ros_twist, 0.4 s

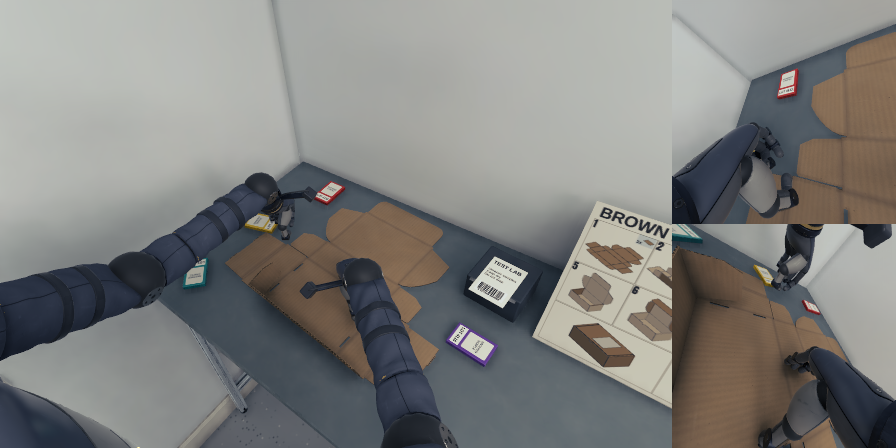R 607 28 865, 3 1 -100, 78 63 3, 96, tips 16 -10 122, 21 106 124, 4 106 125, -13 107 122, -28 104 102. L 705 250 891, -12 -6 -99, -91 -39 14, 14, tips 17 -26 106, 17 -67 108, 7 -44 74, -10 -40 66, -22 -39 59. Base. Camera 112 -276 1655, 61 39 -69, 47 -88 -9

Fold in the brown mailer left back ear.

right_twist: {linear: {x: -0.001, y: -0.002, z: 0.000}, angular: {x: 0.00, y: 0.00, z: 0.00}}
right_gripper: {position: 0.086}
right_thumb: {thumb_x: 0.000, thumb_y: 0.000, thumb_z: 0.000}
right_index: {index_x: 0.000, index_y: 0.000, index_z: 0.000}
right_middle: {middle_x: -0.002, middle_y: 0.002, middle_z: 0.002}
right_ring: {ring_x: 0.000, ring_y: 0.000, ring_z: 0.000}
right_little: {little_x: 0.000, little_y: 0.000, little_z: 0.000}
left_twist: {linear: {x: 0.001, y: 0.000, z: -0.016}, angular: {x: 0.01, y: 0.02, z: 0.03}}
left_gripper: {position: 0.014}
left_thumb: {thumb_x: 0.000, thumb_y: 0.000, thumb_z: 0.000}
left_index: {index_x: 0.000, index_y: 0.000, index_z: 0.000}
left_middle: {middle_x: 0.000, middle_y: 0.000, middle_z: 0.000}
left_ring: {ring_x: 0.000, ring_y: 0.000, ring_z: 0.000}
left_little: {little_x: 0.000, little_y: 0.000, little_z: 0.000}
cmd_vel: {linear: {x: 0.000, y: 0.000}, angular: {z: 0.000}}
